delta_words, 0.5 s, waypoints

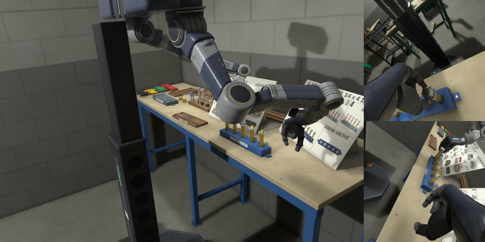R 365 452 856, 0 100 0, -36 0 93, 23, tips 16 20 124, 15 73 125, 7 43 74, -10 41 66, -21 39 60. L 197 474 1288, 0 100 0, 78 0 63, 10, tips 15 -30 124, 15 -65 125, 7 -45 63, -10 -43 56, -22 -42 51. Base. Camera 595, -3 35 93, 100 8 0

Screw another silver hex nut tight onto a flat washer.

R right 0 tipaway 0 close 1t500500500i500500500m500500500r500500500l500500500 L down 1 away 1 tipaway 0 open 13t500511500i500491500m500501505r500502504l500502504 B500500500
